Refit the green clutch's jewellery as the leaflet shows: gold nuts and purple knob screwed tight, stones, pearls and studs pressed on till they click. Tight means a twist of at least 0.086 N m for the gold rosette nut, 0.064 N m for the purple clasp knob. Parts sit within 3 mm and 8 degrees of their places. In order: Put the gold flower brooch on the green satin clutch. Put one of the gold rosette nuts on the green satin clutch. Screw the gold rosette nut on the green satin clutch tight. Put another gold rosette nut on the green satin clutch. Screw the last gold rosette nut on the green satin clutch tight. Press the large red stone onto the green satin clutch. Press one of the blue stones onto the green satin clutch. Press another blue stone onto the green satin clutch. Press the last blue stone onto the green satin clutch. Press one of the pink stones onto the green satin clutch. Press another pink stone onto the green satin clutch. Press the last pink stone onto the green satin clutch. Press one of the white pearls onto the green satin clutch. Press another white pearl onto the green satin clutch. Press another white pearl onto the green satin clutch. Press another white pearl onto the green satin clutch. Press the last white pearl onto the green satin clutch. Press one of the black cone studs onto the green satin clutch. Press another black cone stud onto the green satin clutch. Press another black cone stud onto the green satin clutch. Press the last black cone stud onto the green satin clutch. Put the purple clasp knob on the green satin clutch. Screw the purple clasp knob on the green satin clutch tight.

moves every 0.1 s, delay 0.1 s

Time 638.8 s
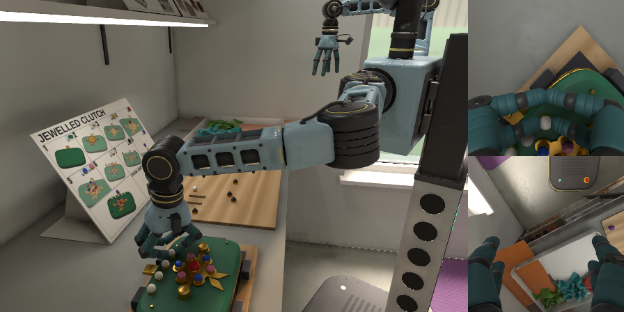C522 R588540577500600499438499422112t519434631i519566631m481566631r481434631e664484565 L465610386491599511584501554000t519505608i519494608m481487608r481512608e544541373

L501504500
hold
hold
hold
L501501500t500497498i500505497m500506498r500494498
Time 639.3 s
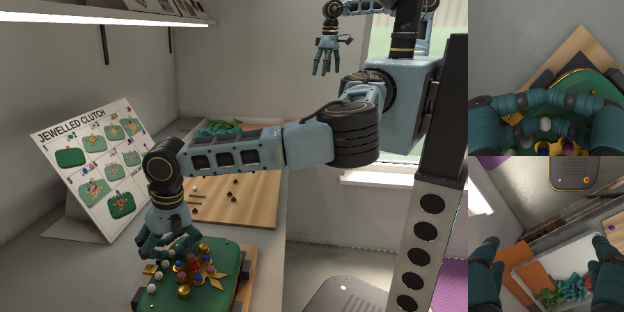C522 R589540578499600499438499422112t519434631i519566631m481566631r481434631e664484566 L465611386492599511584501554000t519505608i519494608m481487607r481512607e544541373

L501499500i500504497r500495498
L501497500501500500500t500498498i500503497m500505498r500496498
L501496500t500498499i500503498m500505498r500496498
L501495500i500503498r500496498
L501494500m500504498
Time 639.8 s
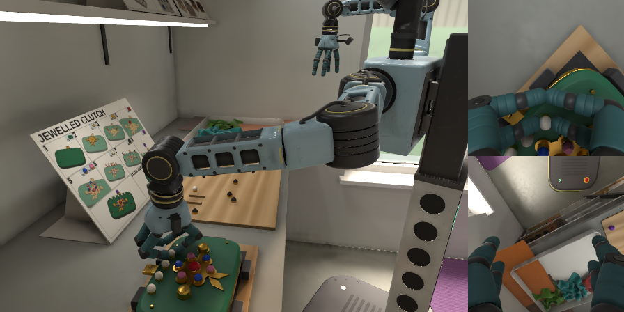C522 R588540577500600499438499422112t519434631i519566631m481566631r481434631e664484565 L465610386492599512584501554000t519505608i519494608m481487608r481513608e544541373

Lt500498499
hold
hold
Li500502499
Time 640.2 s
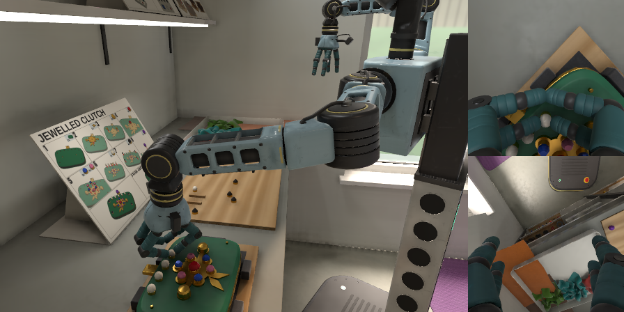C522 R588540577500600499438499422112t519434631i519566631m481566631r481434631e664484566 L465609386492599512584500554000t519506608i519493608m481487609r481512609e544541373

Lr500497498
hold
Re500494501 L501497500t500500499i500501499m500502499r500499499e499493500
L501493500t500506500i500496500m500498500r500502500
L502488502t500512501i500490501m500494501r500506501
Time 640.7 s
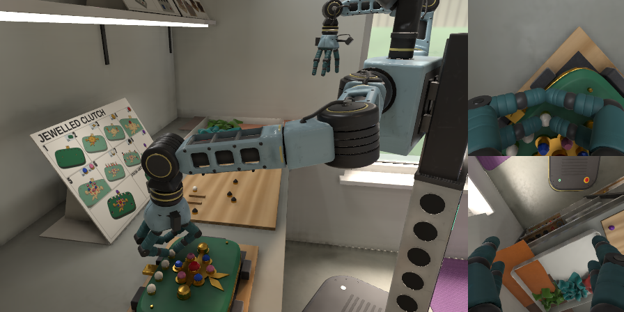C522 R588540577500600499438499422112t519434631i519566631m481566631r481434631e664484566 L465609386492599512584500554000t519506608i519493608m481488608r481512608e544541373

L502484504t500512501i500488501m500493501r500508501
L502482512m500494501
L501481523500501500500t500504500
L501483538500503500500
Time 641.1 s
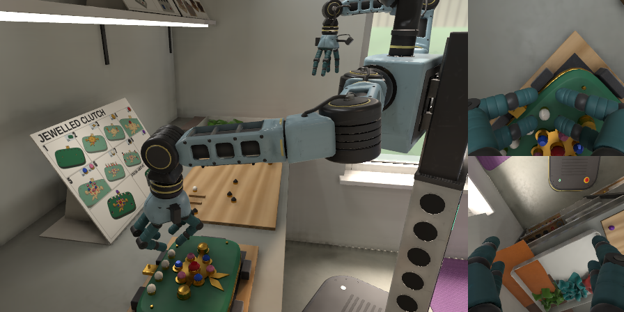C522 R588540577500600499438499422112t519434631i519566631m481566631r481434631e664483566 L465604387492599512584501554019t519518609i519483609m481482609r481518609e545539373

L501487551500504500500
L501492560500504500500
L502496564500504500500
L503499567500505500500
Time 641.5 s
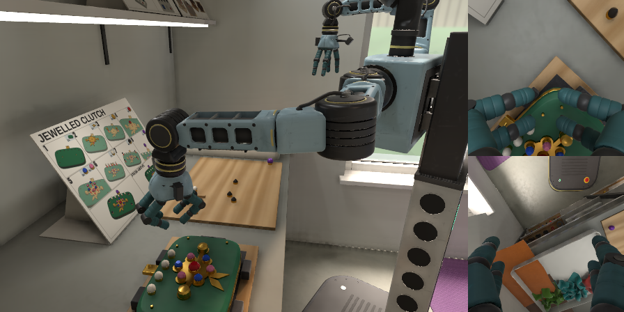C522 R588540577500600499438499422112t519434631i519566631m481566631r481434631e664483566 L465600401492599512586501551023t519520609i519481609m481480609r481519609e542538374

L504501569501505500500
L504503569501505500500
L504505568501505500500
L503507567501505500500
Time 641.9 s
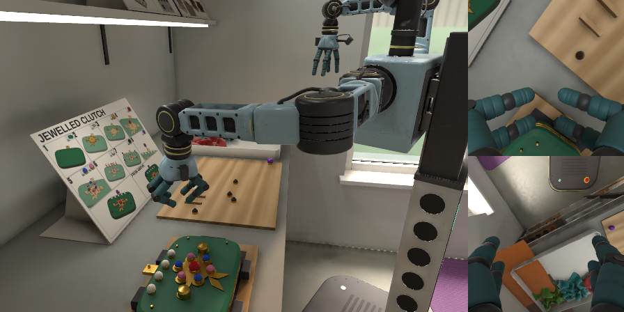C522 R588540577500600500438499422112t519434631i519566631m481566631r481434631e664483566 L465600423493599512589501546023t519520609i519481609m481480609r481520609e534538378

L503508567501505500500
L503509567501505500500
L503509567500505500500
L503511566501505500500e467501537
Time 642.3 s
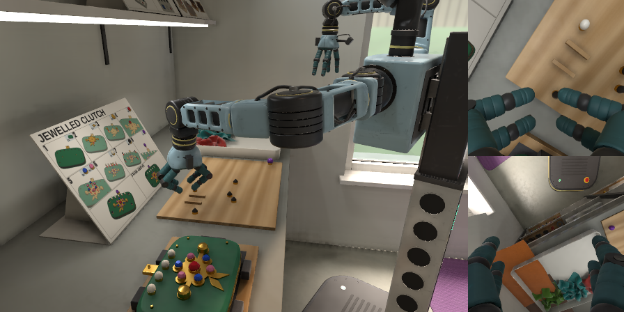C522 R588540577500600500438499422112t519434631i519566631m481566631r481434631e664483566 L466603445494599512591501541023t519520609i519481609m481480609r481520609e524538386

L504514566501505501500e468501540
L504517560501505501500e472501540
L503520552501504501500
L502521538500503501500
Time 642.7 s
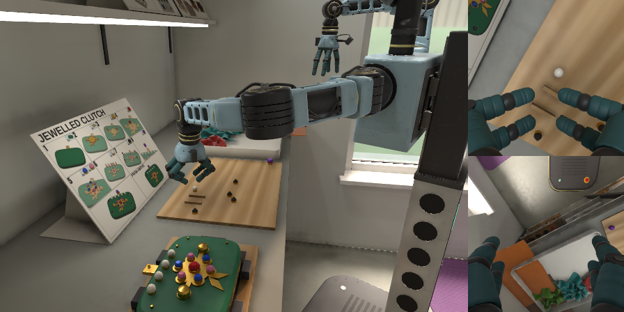C522 R588540578500600499438499422112t519434631i519566631m481566631r481434631e664482566 L466608467495599513593500536023t519520609i519481609m481480609r481520609e513539399

L502521524
L502517513
L502511505
L501505501501500500500
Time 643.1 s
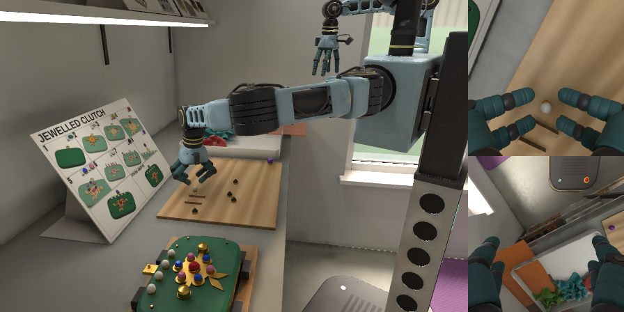C522 R588540578500600499438499422112t519434631i519566631m481566631r481434631e664483566 L467615477495599513594501534023t519520609i519481609m481480609r481520609e509540407

hold
hold
hold
hold
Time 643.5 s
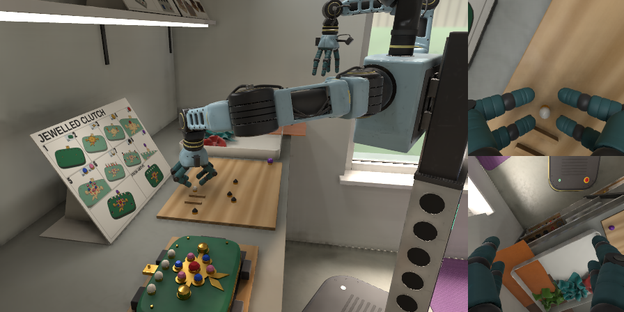C522 R588540578500600499438499422112t519434631i519566631m481566631r481434631e664483566 L467616477495599514594500534023t519520609i519481609m481480609r481520609e509541407

hold
hold
L501499499
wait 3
L501501500
L500503500
L500507501
L500509501
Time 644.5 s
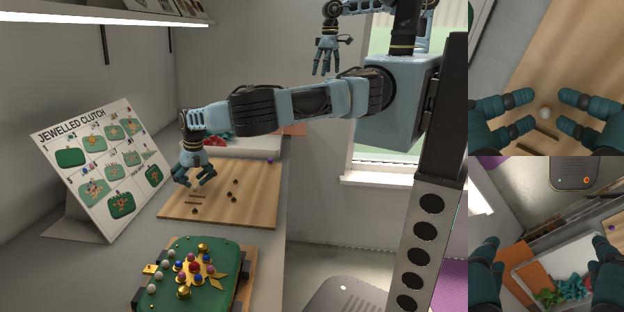C522 R588540578500600499438499422112t519434631i519566631m481566631r481434631e664483566 L467617477495599514594500534023t519520609i519481609m481480609r481520609e509541407

L500509501
L500506501
L500503500
hold
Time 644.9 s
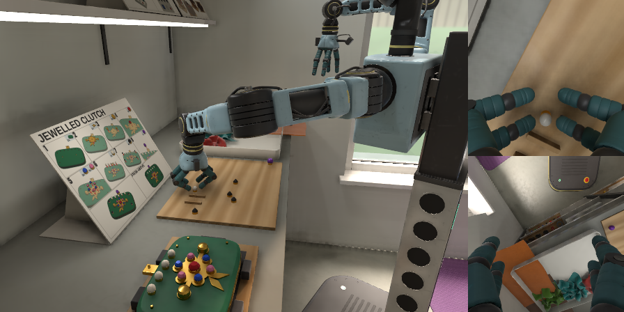C522 R588540578500600499438499422112t519434631i519566631m481566631r481434631e664483566 L466620478495599513594500534023t519520609i519481609m481480609r481520609e508542408

hold
hold
L501500500t500495500i500505500m500505500r500495500
hold
Lt500495500i500505500m500505500r500495500
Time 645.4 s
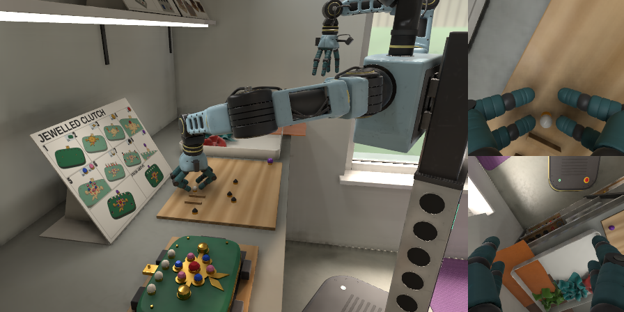C522 R588540578500600499438499422112t519434631i519566631m481566631r481434631e664483566 L466620478495599514594500534021t519519609i519481609m481481609r481519609e508542409

Lt500495500i500505500m500505500r500495500
Lt500495500i500505500m500505500r500495500
Lt500495500i500505500m500501500r500500501
Lt500495500i500505500m500499500r500501500
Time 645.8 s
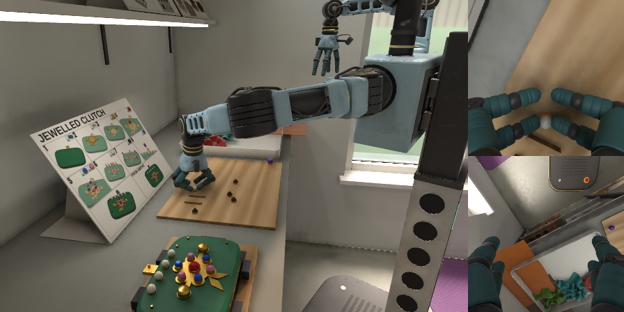C522 R588540578500600499438499422112t519434631i519566631m481566631r481434631e664483566 L466620478495599514594500534008t519512609i519488609m481486610r481513609e508542409

Lt500495500i500505500
Lt500495500i500505500m500500499
Lt500500499i500501499m500503498r500497498
Lt500499498i500502497m500505497r500495497
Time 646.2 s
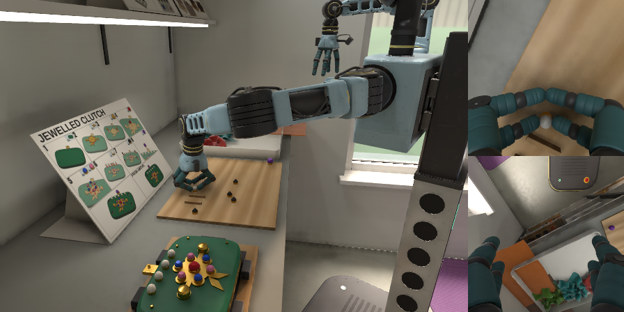C522 R588540578500600499438499422112t519434631i519566631m481566631r481434631e664483566 L466620478495599513594500534000t519506610i519493610m481486610r481514609e508542409

Li500503496m500505497r500495497
Lt500498498m500506497r500495497
Li500503498r500495498
Lt500498499m500505498
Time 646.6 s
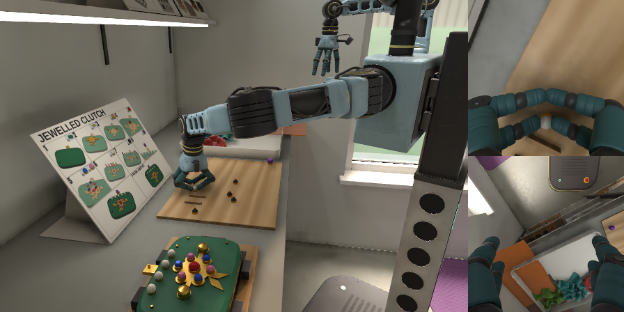C522 R588540578500600499438499422112t519434631i519566631m481566631r481434631e664483566 L466620478495599514594500534000t519506608i519493608m481487609r481513609e508542409

hold
hold
L501498499
L501497499m500505497
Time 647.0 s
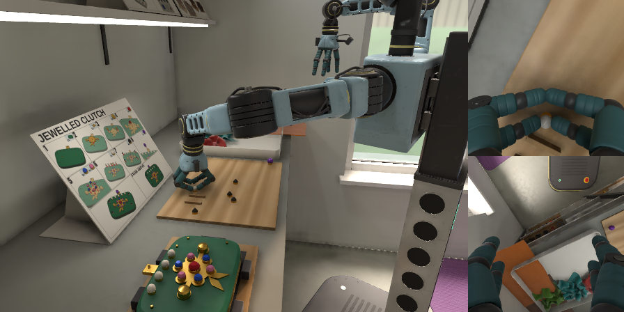C522 R588540578500600499438499422112t519434631i519566631m481566631r481434631e664483566 L466620478495599514594500534000t519506608i519493608m481487609r481513609e508542409

L501494499
L501491500
L501491500
hold
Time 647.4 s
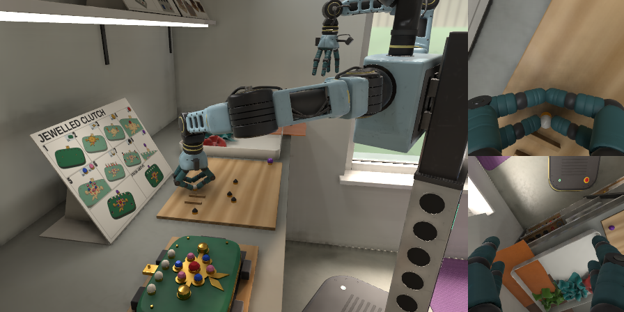C522 R588540578500600499438499422112t519434631i519566631m481566631r481434631e664483566 L466618477495599514594500534000t519506608i519493608m481487609r481513609e508542408

hold
hold
L500498499
L501495498
L501492497
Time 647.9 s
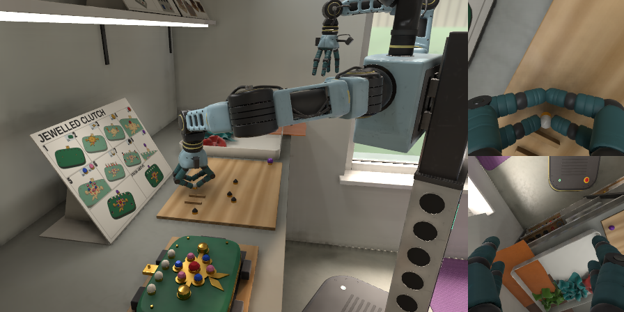C522 R588540578500600499438499422112t519434631i519566631m481566631r481434631e664483566 L466617477495599514594500534000t519506608i519493608m481487609r481513609e509541408

L502488493
L502485487
L501483480
L501482474
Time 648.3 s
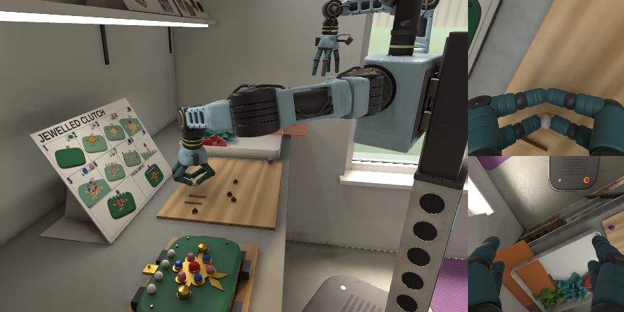C522 R588540578500600499438499422112t519434631i519566631m481566631r481434631e664483566 L467614475495599514594501534000t519506608i519493608m481487609r481513609e509541406

L501482466
L502483460
L502484456
L502486455
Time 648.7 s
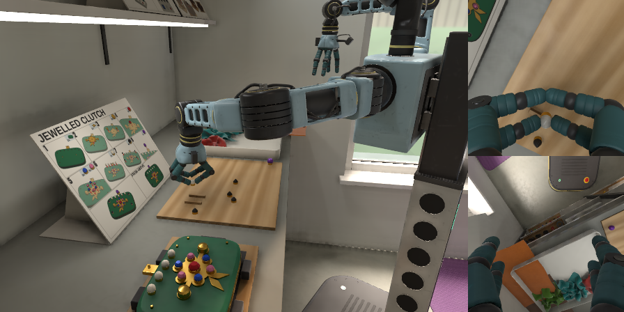C522 R588540578500600499438499422112t519434631i519566631m481566631r481434631e664483566 L467608464494599514594501534000t519506608i519493608m481487609r481513609e514539398

L501487454499499500500
L501488454
L501489453
L501489453
